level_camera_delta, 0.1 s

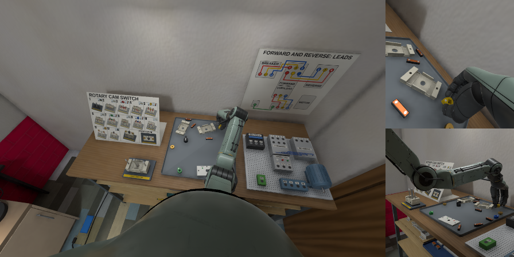R 182 800 639, 0 100 0, -19 0 98, 19, tips 20 38 147, 28 75 149, 5 77 150, -16 72 146. Base. Camera 833, 0 79 61, 100 0 0

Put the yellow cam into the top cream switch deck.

R481492490500495500499t500500500i500500500m500499500r500500500
